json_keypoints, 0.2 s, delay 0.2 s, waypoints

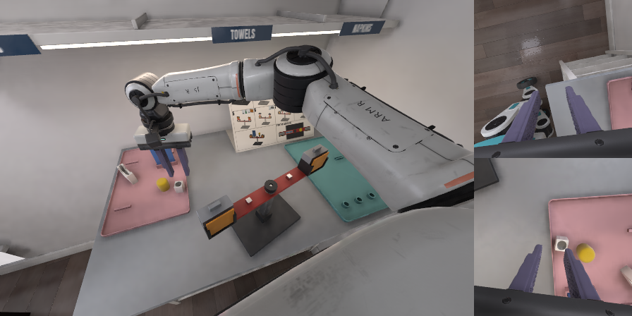R 524 -3 968, 0 0 -100, 33 94 0, 39. L 300 340 1057, 0 0 -100, 98 -19 0, 45. Base. Head -25 45. Camera 144 -34 1362, 64 -30 -71, -42 -91 0
{"right": {"points": [524.3, -3.2, 1087.6, 514.1, -31.2, 967.6, 533.6, 24.7, 967.5]}, "left": {"points": [299.7, 340.5, 1176.6, 331.9, 334.3, 1056.7, 267.6, 346.4, 1056.6]}, "base": [0.0, 0.0, 0.000], "head": [-0.435, 0.786]}

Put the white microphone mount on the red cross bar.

{"right": {"points": [532.4, 15.4, 1049.8, 523.5, -12.3, 929.7, 541.2, 44.1, 930.0]}, "left": {"points": [299.6, 340.8, 1176.6, 331.9, 334.8, 1056.7, 267.4, 346.3, 1056.6]}}
